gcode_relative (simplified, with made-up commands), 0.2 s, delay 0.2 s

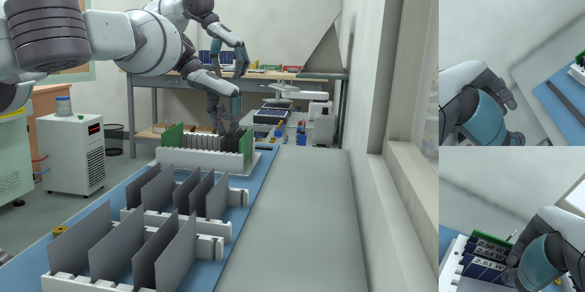R 821 77 106, 14 -7 -99, 90 -40 15, 0, tips 21 43 153, 25 69 154, 8 55 83. L 798 390 226, -1 0 -100, -97 26 1, 41, tips 22 -27 153, 30 -89 155, 6 -88 155. Base. Camera 885 -949 351, -8 96 -27, 100 9 2

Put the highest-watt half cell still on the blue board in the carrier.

T1 G91 G1 X-0.5 Y0.7 Z4.8 A0.0 B0.0 C0.0 S1.6
T1 M100 (thumb) -0.1 1.6 0.0
T1 M100 (index) 0.5 -2.5 1.4
T1 M100 (middle) 0.0 -0.8 1.4
T2 G91 G1 X0.0 Y0.0 Z0.0 A0.0 B0.0 C0.0 S41.1
